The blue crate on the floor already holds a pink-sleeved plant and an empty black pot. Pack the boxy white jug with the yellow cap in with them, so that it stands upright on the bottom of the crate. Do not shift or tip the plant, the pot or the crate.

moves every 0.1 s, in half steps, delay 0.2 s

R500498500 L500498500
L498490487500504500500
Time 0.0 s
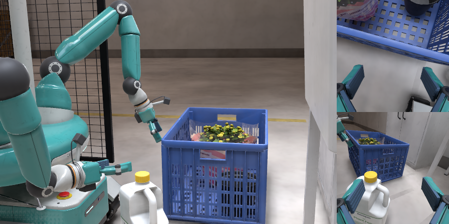C513 R463604524573507568568482429096e416532459 L489620645542590509501509400096e454498660

L493476465499512502500
L488464440497520503500
L486456422497526503500
L482452408497530503500
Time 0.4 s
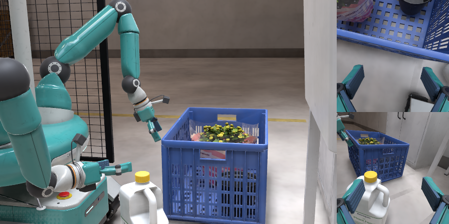C513 R463604524573507568568483429096e416532459 L487616638542591505493508401096e453495656

L481450399497534503500
L481454396496536502500
L479456395494538500500
L479460392494538500500
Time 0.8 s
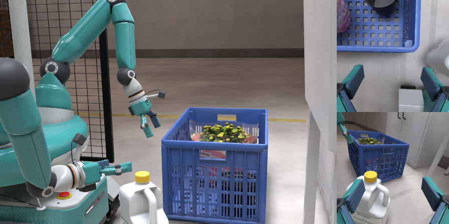C513 R463604524573507568568483429096e416532459 L484606618540591494470507405096e448486646

L479464390494538500500
L480468388496538499500
L480474388496538499500
L480484388496536499500
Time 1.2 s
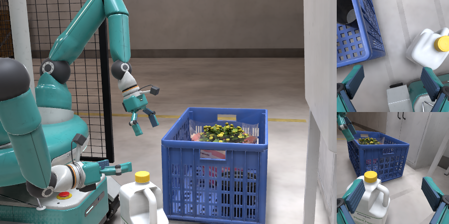C513 R463604524573507568568483429096e416532459 L479599594537591481445504417096e445481635

L480494388496534502500
L485508400497528503500
L490524420499522504500
L494536445502514507500
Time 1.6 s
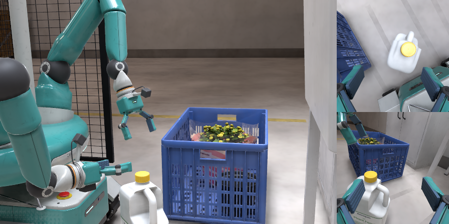C513 R463604524573507568568483429096e416532459 L475599572530591471427503432096e447482621

L500540466502506507500
L503530484500502506500
L502512494
hold
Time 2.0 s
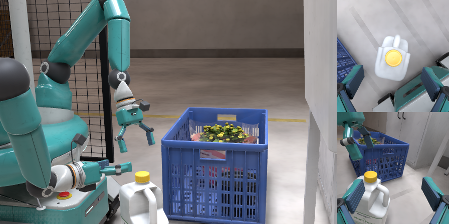C513 R463604524573507568568483429096e416532459 L474607563524593471422500437096e453488612

hold
hold
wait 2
L500494500
hold
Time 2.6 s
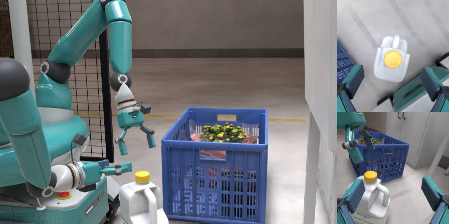C513 R463604524573507568568483429096e416532459 L474607563524593471422500437096e453489612

L500494500
hold
hold
L500518497500500500474
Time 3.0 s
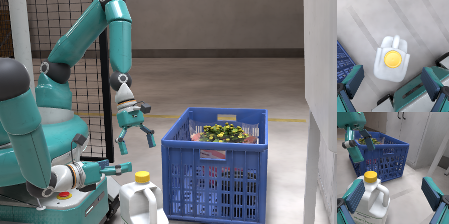C513 R463604524573507568568483429096e416532459 L474607563524593471422500437096e453488612

L501540496
L505556494
L507560492
L507558492
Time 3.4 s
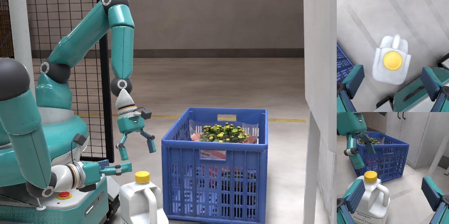C513 R463604524573507568568483429096e416532459 L475614562523593471422500437089e458494608

L504550493
L502538494
L503526497
L501512498
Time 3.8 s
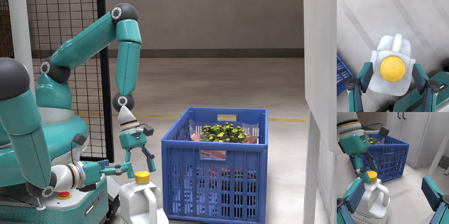C513 R463604524573507568568483429096e416532459 L476626561523593471422500437070e464505604

hold
hold
L500496500500500500460
L500496500502500501460
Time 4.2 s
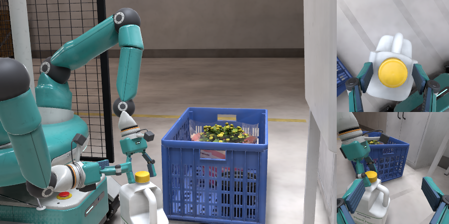C513 R463604524573507568568483429096e416532459 L476628561524593471422500437070e465507603

L500496500500500500460
L500496500500502500460
L499496502500500500460
L499496502500500500490
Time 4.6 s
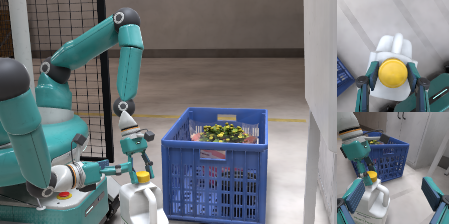C513 R463604524573507568568483429096e416532459 L476628561523593471422500437047e465506603

L500496500500500500490
L500496500500500500490
hold
hold
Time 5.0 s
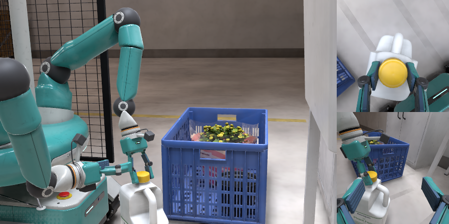C513 R463604524573507568568483429096e416532459 L476628561523593471422500437046e465506603

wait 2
L500482500
L500464500
L500440500
L503426500500500497500
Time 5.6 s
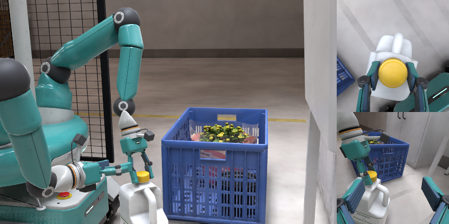C513 R463604524573507568568483429096e416532459 L476627561522593471422499437046e464505603

L502414501
L499420502
L496436502
L497454500
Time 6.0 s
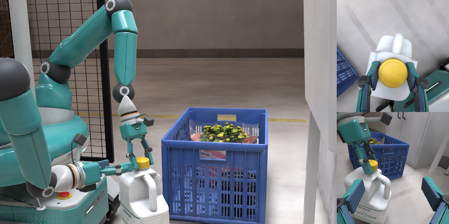C513 R463604524573507568568483429096e416532459 L476612561523593471422500437046e456493608

L499470502
L499482502
L499488502
hold
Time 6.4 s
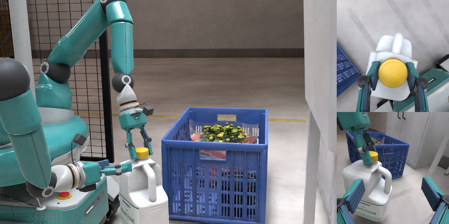C513 R463604524573507568568483429096e416532459 L476608561523593471422500437046e454490610

L499484502
L499468502500496500500
L499450502500492500500
L497434503500486497500
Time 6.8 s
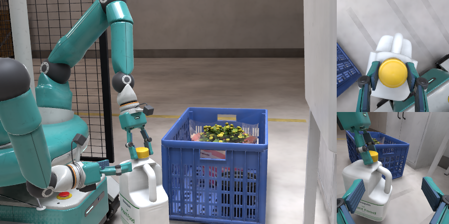C513 R463604524573507568568483429096e416532459 L476606561523593472423500436046e453489610

L497422503500482497500
L499410502501474498500
L499404502500468500500
L499404502500464500500
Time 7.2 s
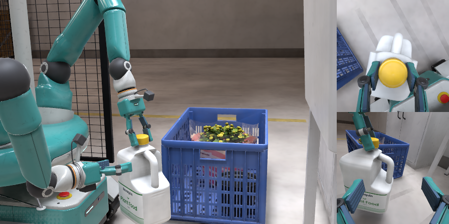C513 R463604524573507568568483429096e416532459 L477592561528593476432501426046e443480614

L502406504498462499500
L503410505498462499500
L503412508498462499500
L505418510500462500500
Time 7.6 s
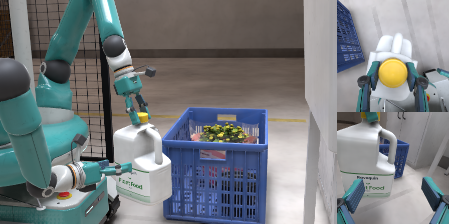C513 R463604524573507568568483429096e416532459 L477575562533593483455500411046e433473620

L508422512500462500500
L513426516501460498500
L514428520500460497500
L516434524500462497500
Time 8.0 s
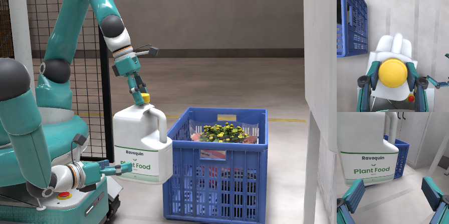C513 R463604524573507568568483429096e416532459 L479561564536593493482500402046e427471623

L519438527501462498500
L522440530501462498500
L524444534501460498500
L526450538501460498500
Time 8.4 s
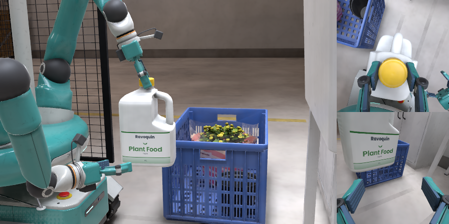C513 R463604524573507568568483429096e416532459 L483550570537593504511500401046e426470624

L526454541501462498500
L527458542501462498500
L527460542501462498500
L529464543501462498500
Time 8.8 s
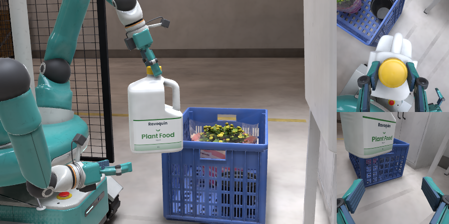C513 R463604524573507568568483429096e416532459 L489543578534593515539500408046e427471625

L529466546501462498500
L530470547501462498500
L531472550500462497500
L529474552501460498500
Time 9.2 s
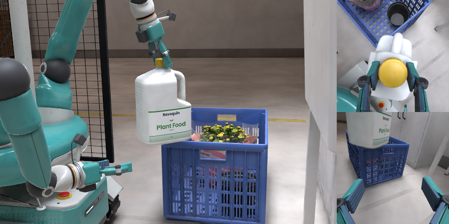C513 R463604524573507568568483429096e416532459 L496539588529593524563501422046e431472626

L531474553500460500500
L532478554500462500500
L533480557501462498500
L534482561503462497500
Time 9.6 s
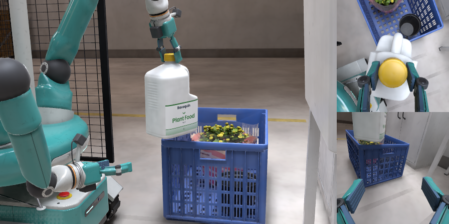C513 R463604524573507568568483429096e416532459 L504536600520593531583501444046e436475627

L535484564501462498500
L537486571501462498500
L538488575501464498500
L538496575501468498500
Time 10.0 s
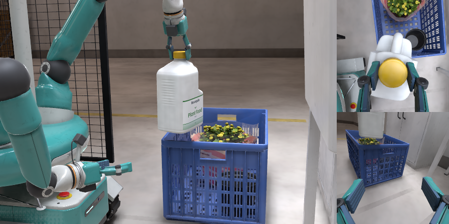C513 R463604524573507568568483429096e416532459 L512536614511593535595500470046e442479629

L533504568501472498500
L527512558501478498500
L522520548500484500500
L518528537
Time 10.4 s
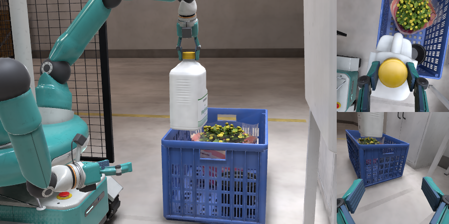C513 R463604524573507568568483429096e416532459 L519540629503593537600500491046e449484632

L512538529501498498500
L507548519501500498500
L504558511
L502572504
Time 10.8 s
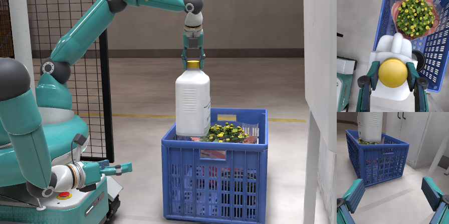C513 R463604524573507568568483429096e416532459 L523551636502593538600500494046e453488635

L499584502
L498594499
L497596497
L497596497
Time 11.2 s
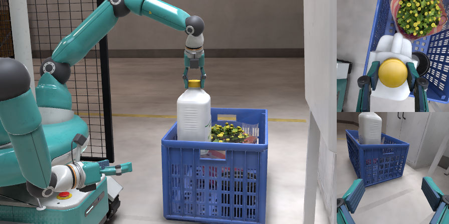C513 R463604524573507568568483429096e416532459 L523572637502593538600500494046e458493636

L497596497
L498596499
L498594499
L497582497
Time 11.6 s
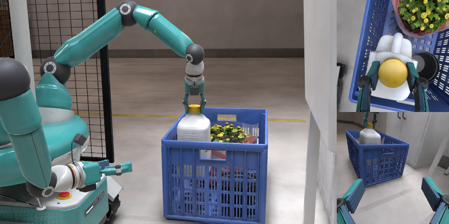C513 R463604524573507568568483429096e416532459 L523596637502593538600500494046e465502636

L497570497
L498556499
L498544499
L500528497
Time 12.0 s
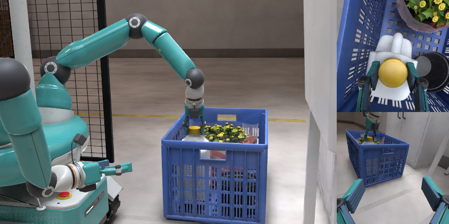C513 R463604524573508568568483429096e416532459 L523616637502593537600500494046e472513635

L500516497
L498510499
L498508499
L498500499
